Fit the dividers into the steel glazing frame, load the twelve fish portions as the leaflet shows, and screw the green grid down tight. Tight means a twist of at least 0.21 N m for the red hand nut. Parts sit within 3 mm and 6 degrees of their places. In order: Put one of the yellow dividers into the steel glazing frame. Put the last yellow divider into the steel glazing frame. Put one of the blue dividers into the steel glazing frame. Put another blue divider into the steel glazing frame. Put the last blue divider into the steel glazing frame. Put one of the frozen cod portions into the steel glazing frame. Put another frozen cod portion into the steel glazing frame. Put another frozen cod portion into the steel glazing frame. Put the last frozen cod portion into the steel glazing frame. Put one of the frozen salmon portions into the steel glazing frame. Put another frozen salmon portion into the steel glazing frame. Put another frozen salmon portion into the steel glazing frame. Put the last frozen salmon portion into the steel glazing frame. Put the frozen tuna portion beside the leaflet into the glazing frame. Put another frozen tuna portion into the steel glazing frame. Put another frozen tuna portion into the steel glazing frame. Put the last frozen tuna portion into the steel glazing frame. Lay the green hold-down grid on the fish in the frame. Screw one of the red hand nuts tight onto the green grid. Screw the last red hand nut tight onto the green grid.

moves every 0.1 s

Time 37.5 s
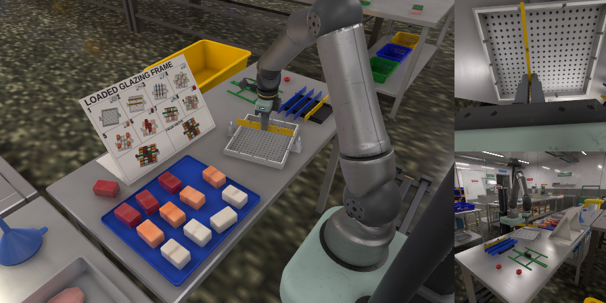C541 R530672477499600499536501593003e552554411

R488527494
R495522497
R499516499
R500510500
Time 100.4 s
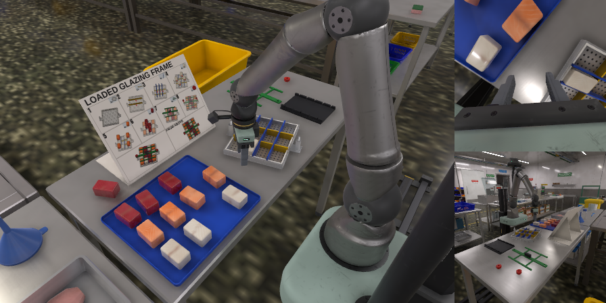C541 R511669437499600500490500599053e554545391

R496501486500517500500
R496501485499517500500
R496500485499517500500
R497500485500517500500
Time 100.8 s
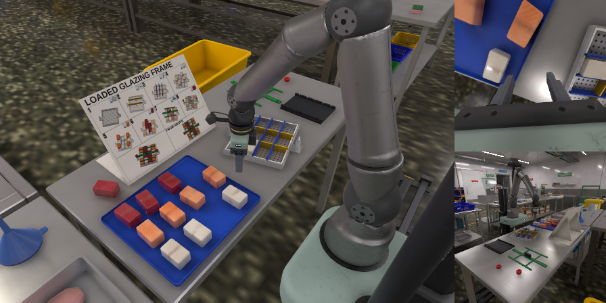C541 R509669430499600500516501599055e554545388

R498500485500517500500
R498500485500517500500
R497502485500517500500
R496503485500517500500
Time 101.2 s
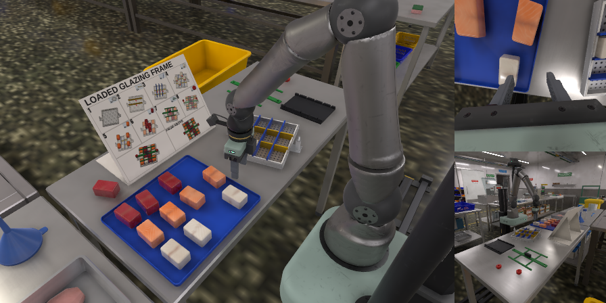C541 R508670423499600500542500591055e554544384

R495504484500517500500
R495505481500516500500
R495511479499512500500
R494516479499508500500
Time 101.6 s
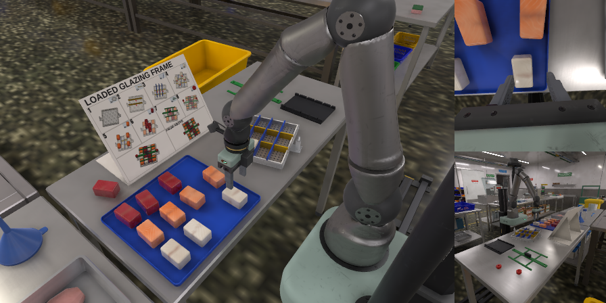C541 R505673415499600500560501580055e552544382

R496518486500504500500
R498516493
R499513498
R500510500
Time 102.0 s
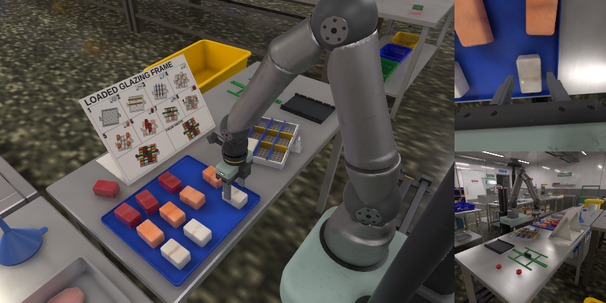C541 R504680412499600500562500579055e547546383

R500508500
R500507500
hold
R500501500
